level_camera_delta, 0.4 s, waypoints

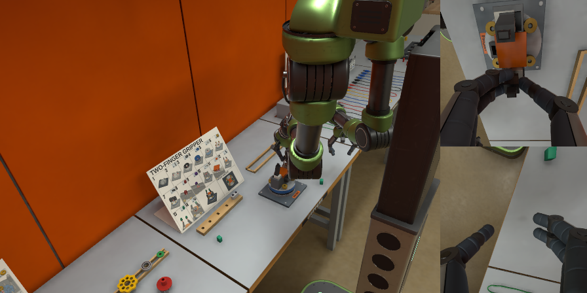R 471 962 1302, 0 100 0, -97 0 25, 54, tips 0 -36 146, 12 35 147, -12 35 147. L 198 926 1227, 6 100 2, -66 3 75, 8, tips 0 14 145, 12 -9 145, -12 -14 147. Base. Camera 1883, -6 56 83, 99 10 0

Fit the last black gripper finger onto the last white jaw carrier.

R500500500500500500501t500499500i500500500m500500500 L500505500500500500492t500496498i500500500m500508497 B500500500
